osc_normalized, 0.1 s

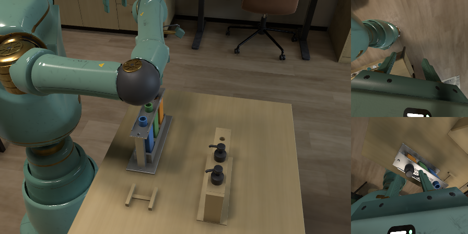R 397 -144 214, 0 0 -100, 36 -93 0, 47. L 331 237 293, -7 11 -99, 86 51 0, 68. Base. Camera 265 -966 776, 18 73 -66, 97 -24 0

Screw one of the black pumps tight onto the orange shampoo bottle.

[0.002, -0.001, -0.026, 0.007, -0.004, 0.336, 0.15, 0.000, 0.000, 0.000, 0.000, 0.000, 0.000, -0.24, 0.000, 0.000, 0.000]
